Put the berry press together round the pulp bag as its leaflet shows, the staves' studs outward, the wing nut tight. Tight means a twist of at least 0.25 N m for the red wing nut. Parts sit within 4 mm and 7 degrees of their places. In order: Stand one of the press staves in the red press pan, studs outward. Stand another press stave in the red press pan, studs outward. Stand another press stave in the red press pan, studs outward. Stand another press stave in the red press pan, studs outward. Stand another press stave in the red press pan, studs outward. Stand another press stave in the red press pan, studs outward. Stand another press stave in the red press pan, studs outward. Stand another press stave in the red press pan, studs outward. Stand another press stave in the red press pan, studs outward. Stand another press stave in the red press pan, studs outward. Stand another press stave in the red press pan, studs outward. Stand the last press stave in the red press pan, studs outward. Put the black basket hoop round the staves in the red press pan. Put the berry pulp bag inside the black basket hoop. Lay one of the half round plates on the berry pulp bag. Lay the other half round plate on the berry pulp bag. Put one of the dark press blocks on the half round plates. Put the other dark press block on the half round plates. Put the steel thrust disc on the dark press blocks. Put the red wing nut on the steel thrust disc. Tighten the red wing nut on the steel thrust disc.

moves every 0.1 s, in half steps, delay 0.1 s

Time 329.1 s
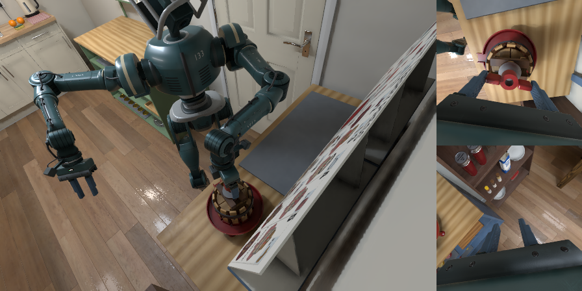C550 R357663342507587451401500486040e316602433 L483666342499600500538500408089e528618402

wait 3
L500500500
hold
L500502500
L500504500
L500504500
L500502500
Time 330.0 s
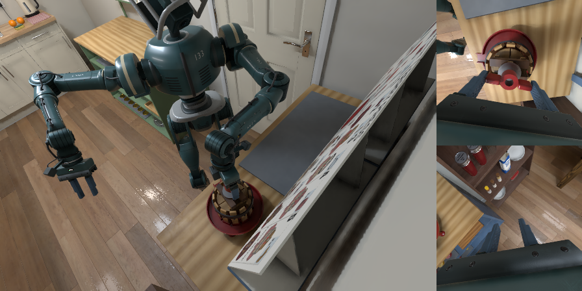C550 R357663342507587451401500486040e316602433 L483667342499600500538500408089e528619403

L500502500
L500502500
L500498500
hold
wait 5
L500500500501510499500
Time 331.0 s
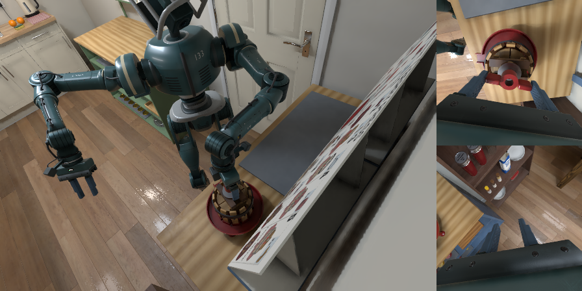C550 R357663342507587451401500486040e316602433 L483668342499600500538500408089e528619402

L500502500501522499500
L500504500501536499500
L500504500501548499500
L501504499501558499500
L501502499501566499500
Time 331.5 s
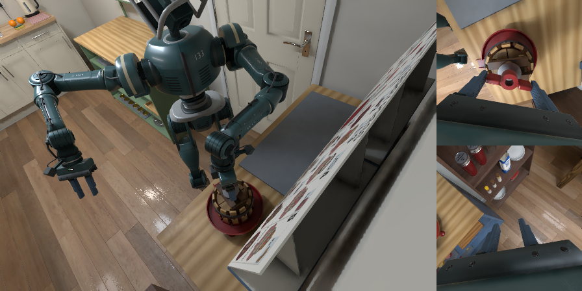C550 R357663342507587451401500486040e316602433 L483668342499600500510500400089e528619402

L501502499501572499500
L501502499500572500500
L501502499500572500500
L500502497500570500500
L500502497500570500500
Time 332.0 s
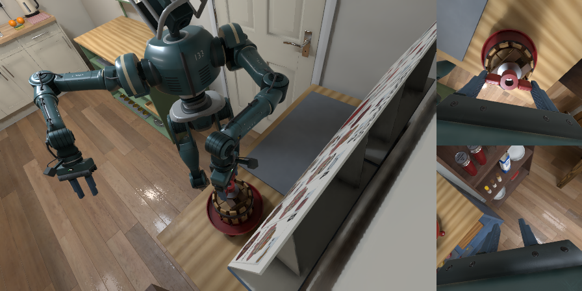C550 R357663342507587451401500486040e316602433 L483668342499600500448500415089e528620402

L500502497500570500500
L500502497499572499500
L500502497499572499500
L499502499499572499500
L499502499499572499500
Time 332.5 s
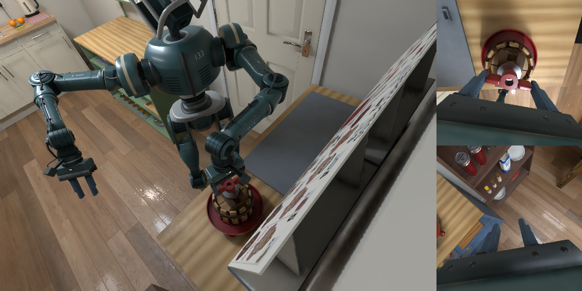C550 R357663342507587451401500486040e316602433 L483668342500600501410500457089e528620402

L499502499500572500500
L499500499500570500500
L499502499499570499500
L499502499500572500500
L499502499500572500500
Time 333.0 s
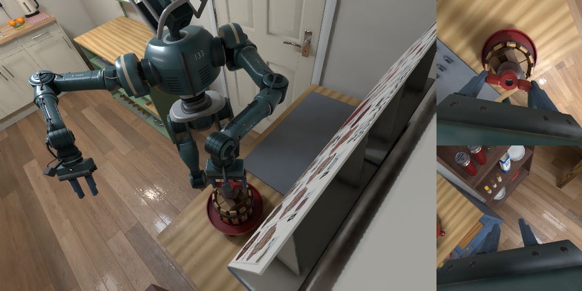C550 R357663342507587451401500486040e316602433 L483668343500600501404500527089e527620402

L499500499500572500500
L499502499500570500500
L499502499500570500500
L499502499500572500500
L499502499500572500500
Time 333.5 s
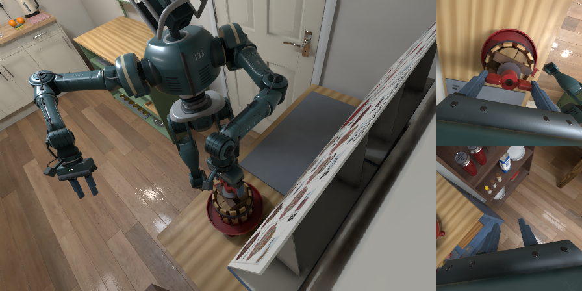C550 R357663342507587451401500486040e316602433 L483668343500600501434500575089e527620402

L499500499500572500500
L499502499500572500500
L497502500500570500500
L497502500500570500500
L497502500500572500500
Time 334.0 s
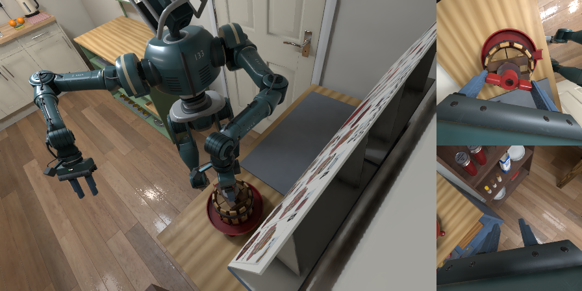C550 R357663342507587451401500486040e316602433 L483668343501600500499500600089e527621402

L497502500500572500500
L497500500500570500500
L499502501500570500500
L499502501500572500500
L499502501500572500500
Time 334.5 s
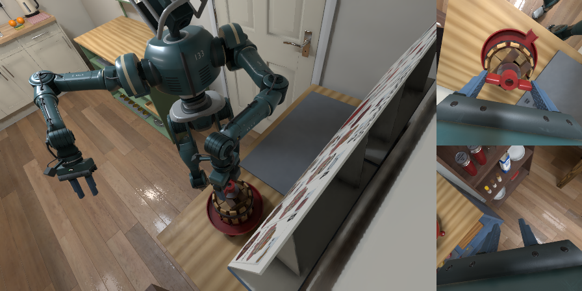C550 R357663342507587451401500486040e316602433 L483668342501600500559500580089e528621402

L499500501500572500500
L499500501501572501500
L500502500501572501500
L500502500500570500500
L500502500500564500500
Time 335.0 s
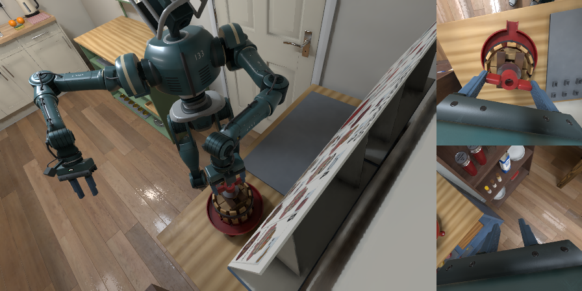C550 R357663342507587451401500486040e316602433 L483668342500600499594500534089e528621402

L500500500501554501500
L500502500500542500500
L500502500500530500500
L500500500500516500500
hold
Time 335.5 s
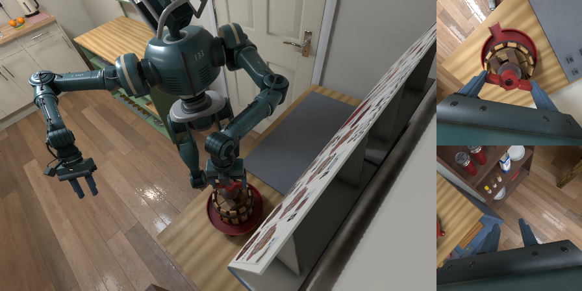C550 R357663342507587451401500486040e316602433 L483669342500600499599500488089e528621402

hold
L500502500500500500514
L500502500500500500511
hold
hold
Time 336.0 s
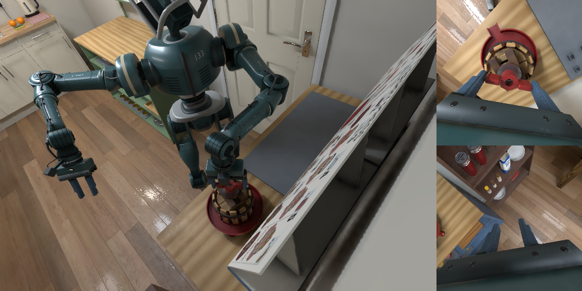C550 R357663342507587451401500486040e316602433 L483669342500600499599500487100e528621402

L500500500500496500500
L500500500500482500500
L500500500500466500500
L500500500500444500500
L500500500500426500500
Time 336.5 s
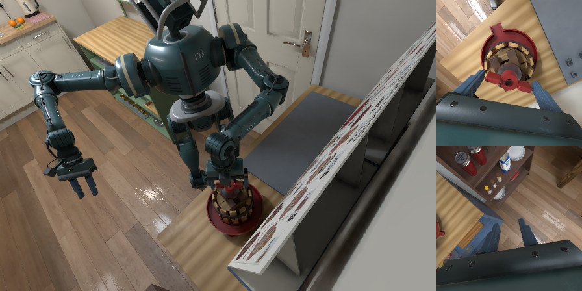C550 R357663342507587451401500486040e316602433 L483669342500600499600500504100e528622402

L500500500500412500500e500500500
L500500500500402500500e500498500
L500500500500398500500e499500499
L500500500500398500500
L500500500500398500500
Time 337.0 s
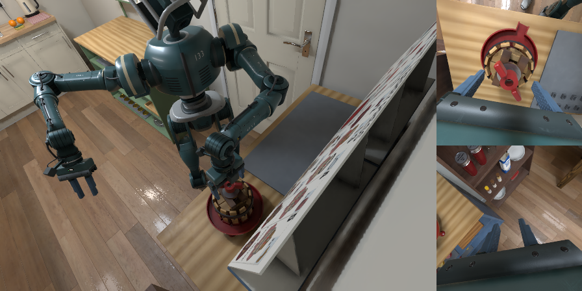C550 R357663342507587451401500486040e316602433 L483669343500600500570500571100e528622402

L499498499500396500500
L499500499500396500500
L500500500500398500500
L500500500500398500500e500500500
L500500500500398500500
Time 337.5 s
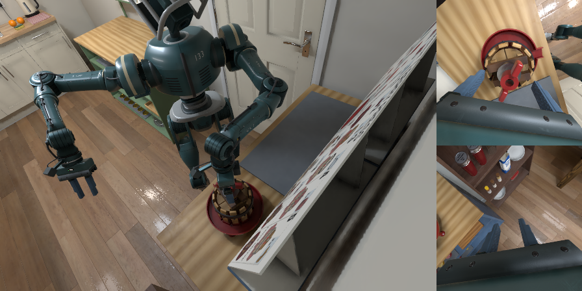C550 R357663342507587451401500486040e316603433 L483669343501600500475500597100e527624402

L500500500500398500500
L500500500500398500500
L500500500500406500500
L500500500500416500500
L500500500500432500500
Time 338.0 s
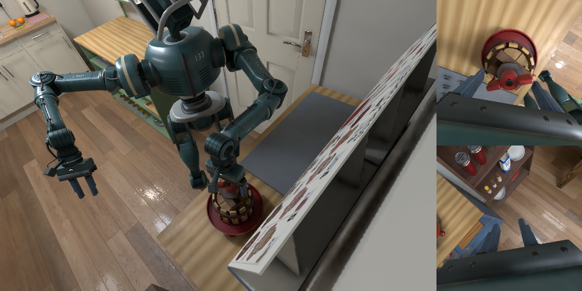C550 R357663342507587451401500486040e316603433 L483669342501600500409500541100e526626402

L500500500500452500500
L500502500500474500500
hold
hold
L500500500500502500460
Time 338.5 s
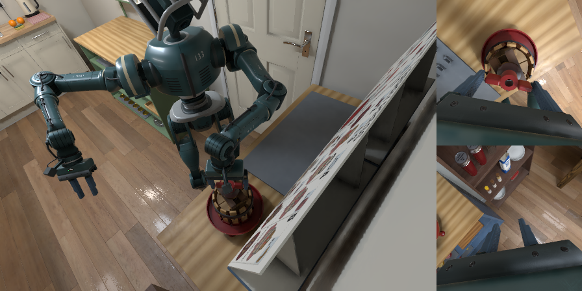C550 R357663342507587451401500486040e316603433 L483669342500600501401500512100e526626402

L500500500500502500460
L500500500500500500460
L500498500499500501490e503492500
L500498500499500501490
L500498500500500500490
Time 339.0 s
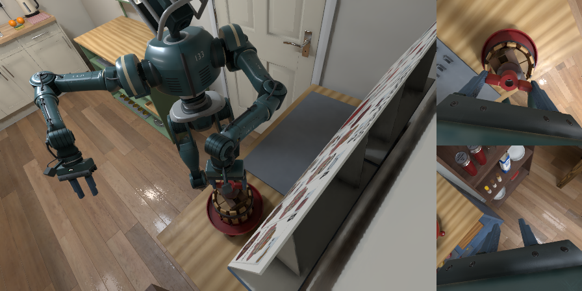C550 R357663342507587451401500486040e316601433 L483669342500600501401500513089e526625402

hold
hold
hold
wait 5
L500498500500524500500
L500498500500550500500
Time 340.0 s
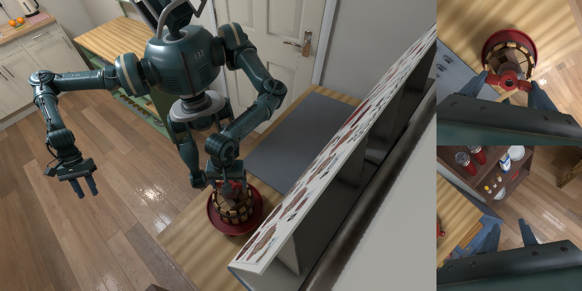C550 R357663342507587451401500486040e316602433 L483669342500600501401500514089e526625402

L500498500500578500500
L500498500500596500500
L500498500500604500500
L500498500500606500500
L501498499500606500500e503490500
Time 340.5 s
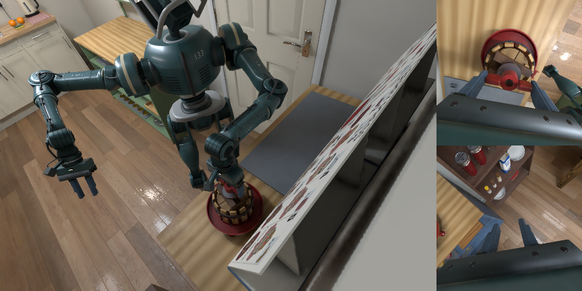C550 R357663342507587451401500486040e316602433 L483669342501600500440500580089e527625402

L501498499500606500500e503488500
L501498499500606500500e503490500
L501498499500606500500e501492499
L501498499500606500500e501492499
L501498499500606500500e501492499
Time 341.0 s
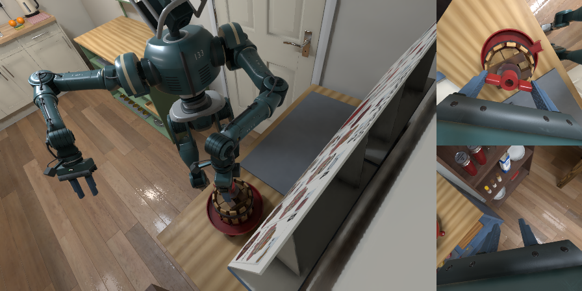C550 R357663342507587451401500486040e316602433 L483669343500600500523500597089e528623402

L501498499500606500500
L501498499501608499500
L501498499501606499500
L500498500501602499500
L500498500501586499500
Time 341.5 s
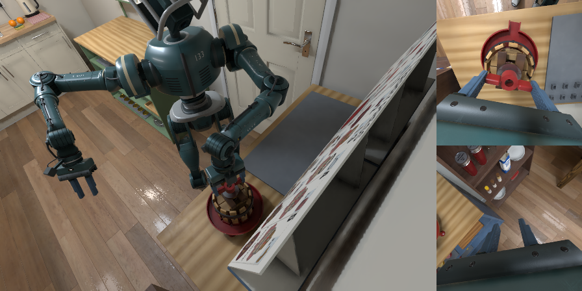C550 R357663342507587451401500486040e316603433 L483669342500600499596500527089e528622402

L500498500501566499500e497490500
Re500496500 L500498500501538499500
Le500494500
hold
hold
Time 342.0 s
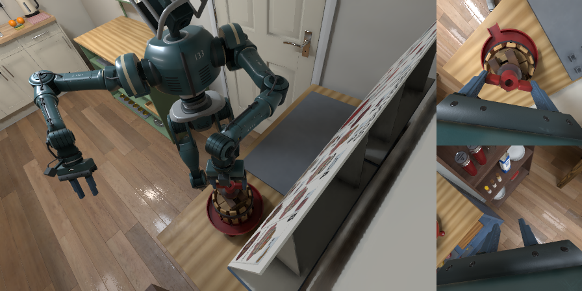C550 R357663342507587451401500486040e316602433 L483669342500600500599500487089e528622402

L500500500500500500500
hold
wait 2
L500500500500500500514
L500500500500500500511
hold
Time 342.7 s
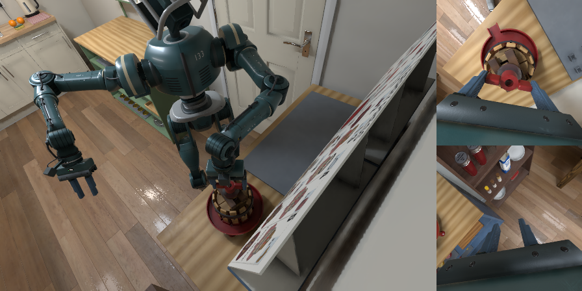C550 R357663342507587451401500486040e316602433 L483669342500600499599500487099e528622402

hold
hold
L500498500500488500500
L500498500500474500500
L499498499500454500500
L499500499500438500500
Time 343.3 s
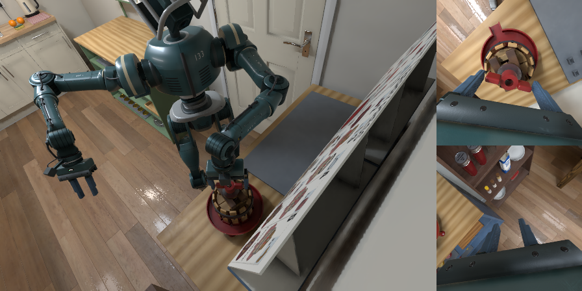C550 R357663342507587451401500486040e316602433 L483669342500600499600500499100e528622402

L500500500500422500500
L500500500500410500500
L500500500500404500500
L500500500500402500500e500500500
L499500501500402500500e500498500
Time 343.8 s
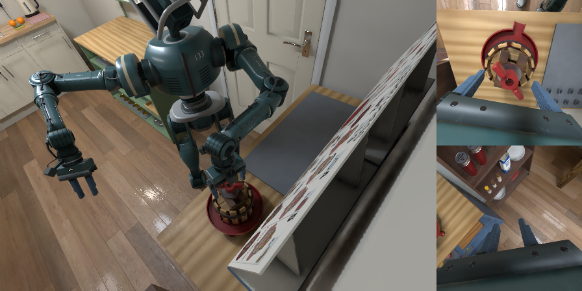C550 R357663342507587451401500486040e316602433 L483669342500600499572501569100e528623402

L500500500500402500500e500500500
L500502500501402501500
L500502500501404501500
L500498500500404500500
L500500500500402500500
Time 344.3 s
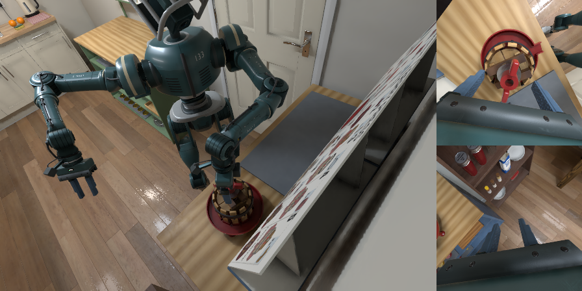C550 R357663342507587451401500486040e316603433 L483669342500600500492500600100e527625402

L500500500500402500500
L500502500500402500500e500500500
L500500500501402501500
L500498500501404501500
L500500500500416500500
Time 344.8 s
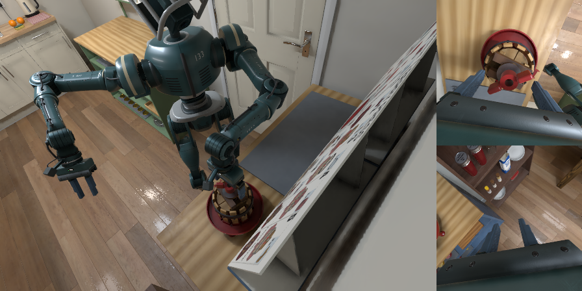C550 R357663342507587451401500486040e316602433 L483669342500600500417500556100e527626402

L500500500500434500500
L501500501500456500500
L500500500500472500500
L500500500500486500500
hold
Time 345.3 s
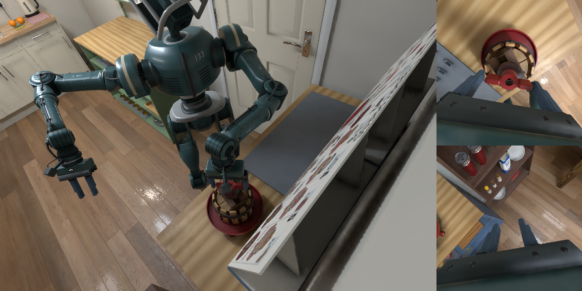C550 R357663342507587451401500486040e316602433 L483669343500600500401500515100e527627402

hold
L501500499500500500460
L501500499500500500460
L500500500500500500460
L500500500500500500490
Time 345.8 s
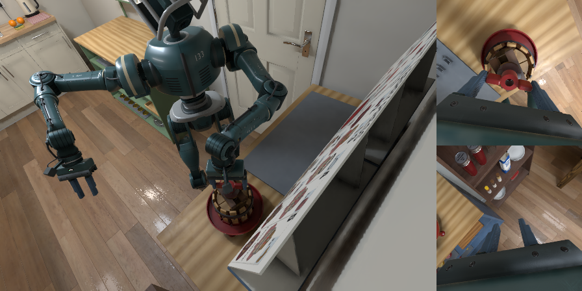C550 R357663342507587451401500486040e316602433 L483669342500600500401500513090e527627402

L500500500500500500490
L500500500500500500490
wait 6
L500502500
hold
hold
L500502500500524500500
L500502500500550500500
L500502500500578500500
L500502500500596500500e504490501
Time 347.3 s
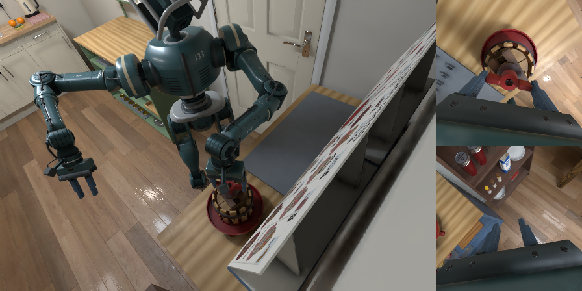C550 R357663342507587451401500486040e316602433 L483669342500600500407500536089e527627402

L500502500500604500500e504488501
L500502500499606499500e504492501
L500502500499608499500e504494501
L500502500499608499500e504494501
L500502500499606499500e504494501
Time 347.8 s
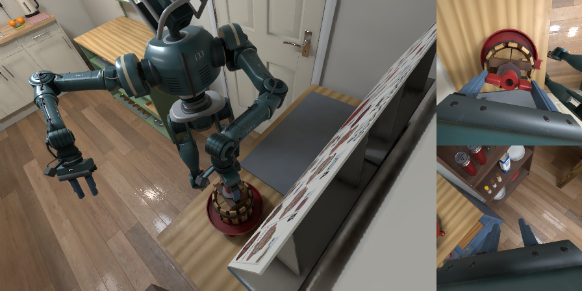C550 R357663342507587451401500486040e316602433 L483669343500600500475500597089e527624402

L500502500497606500500
L500502500497608500500
L500502500497608500500
L500502500499606501500
L500502500499606501500
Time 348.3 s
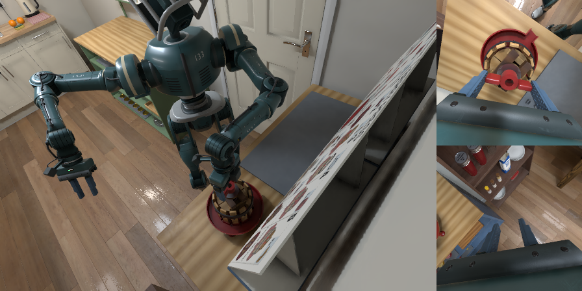C550 R357663342507587451401500486040e316603433 L483669343500600500566500575089e527623402

L500502500499608501500e504492501
L500502500499604501500e504492501
L500502500499588501500e504496501
L499502501499566501500e504500501
L499502501499538501500
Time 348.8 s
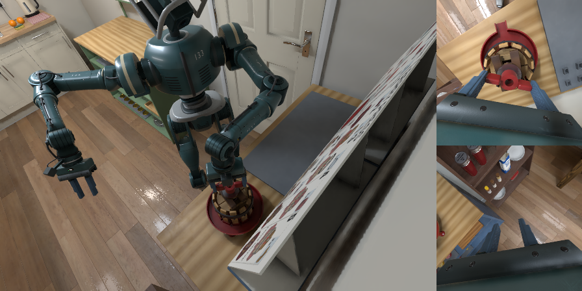C550 R357663342507587451401500486040e316602433 L483670342500600500600500504089e528622402

hold
hold
hold
L500500500500500500500
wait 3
L500500500500500500514
L500500500500500500511
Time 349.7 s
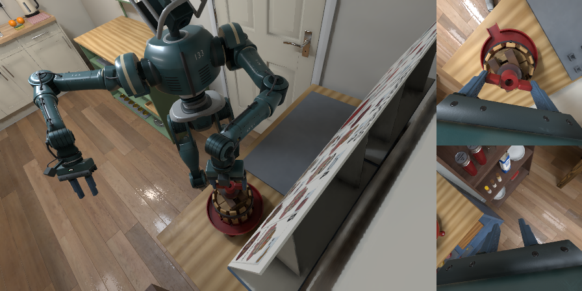C550 R357663342507587451401500486040e316601433 L483670342500600500599500486089e528622402

hold
hold
L500500500500494500500
L500500500499480501500
L499502499499464501500
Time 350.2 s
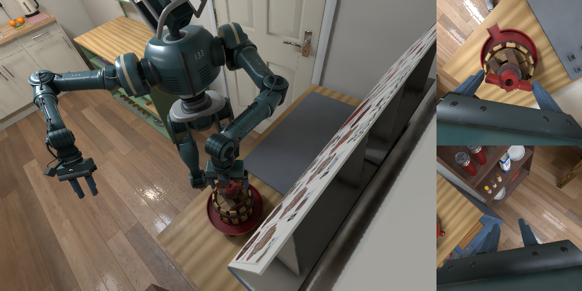C550 R357663342507587451401500486040e316601433 L483670342500600500599500490100e528622402

L500502500500446500500
L500502500500430500500
L500500500500416500500
L500500500500408500500
L500500500500402500500e499500499
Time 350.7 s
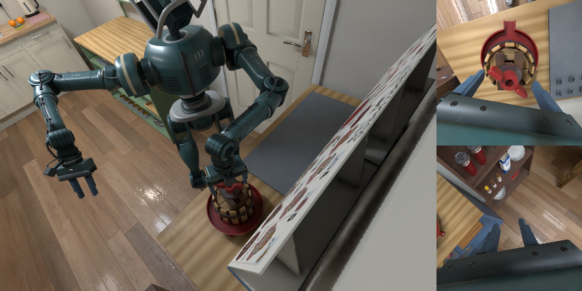C550 R357663342507587451401500486040e316601433 L483670342500600499588500547100e528624403

L500500500500402500500e500498500
L500498500500402500500e500500500
L500500500501402501500
L500500500501402501500
L500500500500402500500
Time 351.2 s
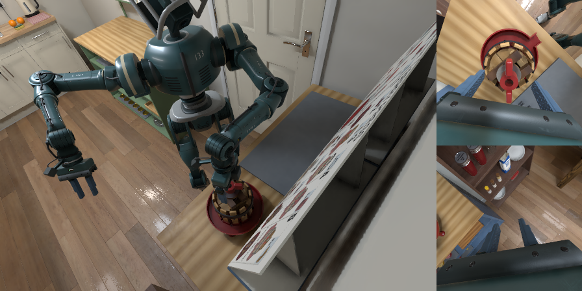C550 R357663342507587451401500486040e316602433 L483670343500600500518500598100e527625403

L500500500500402500500
L499500499500404500500
L499500499500402500500e497502500
L500500500500402500500e500500500
L501500501500402500500
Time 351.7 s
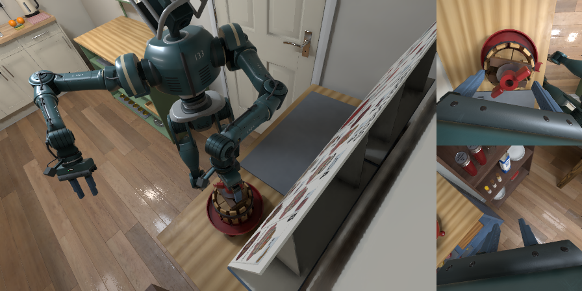C550 R357663342507587451401500486040e316602433 L483670342500600500435500576100e527626403

L501500501500408500500
L500500500500426500500
L500500500500446500500
L500500500501464501500
L500500500500478500500
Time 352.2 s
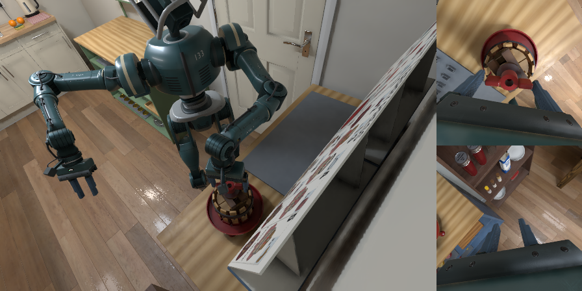C550 R357663342507587451401500486040e316602433 L483670343500600500402500519100e526628403

hold
L500500500500498500500
L500500500
L500500500500500500460
L500500500500500500460
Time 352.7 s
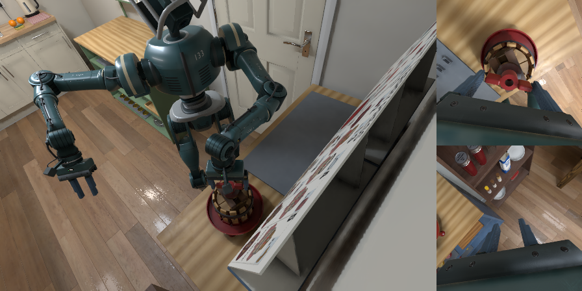C550 R357663342507587451401500486040e316602433 L483670343500600500401500513100e526628403

L500500500500500500460
L500500500500500500460
L500500500500502500490
L500500500500502500490
L500500500500500500490
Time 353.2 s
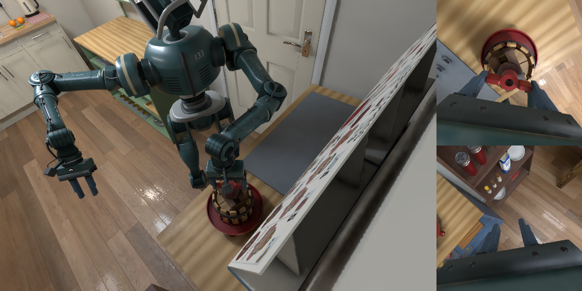C550 R357663342507587451401500486040e316602433 L483670343500600500401500513089e526628403

hold
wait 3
L499500499500524500500
L499500499500550500500
L499502499500578500500
L499502499500596500500e503488500
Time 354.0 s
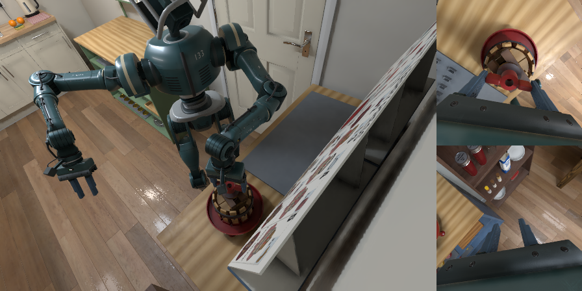C550 R357663342507587451401500486040e316602433 L483670343500600500410500544089e526628403

L499502499500604500500e504486501
L499500499500606500500
L500500500500608500500
L500500500500608500500
L500500500500608500500
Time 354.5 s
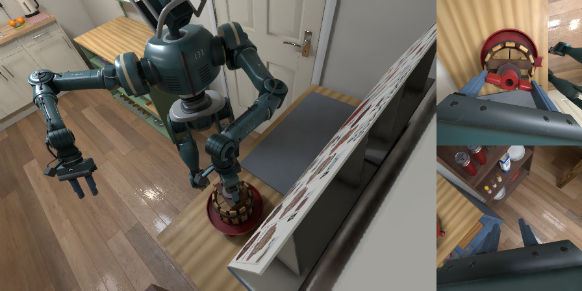C550 R357663342507587451401500486040e316601433 L483670343500600500485500599089e527625403

L500500500500606500500
L500500500500606500500
L500500500500606500500e503490500
L500500500500606500500e503488500
L500500500500606500500e501490499
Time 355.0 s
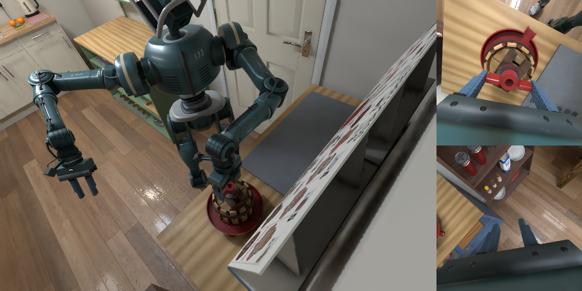C550 R357663342507587451401500486040e316601433 L483670342500600500573500569089e528623403

L500500500500606500500e501492499
L499500499500604500500
L499500499500588500500
L499500499500566500500
L499500499500536500500
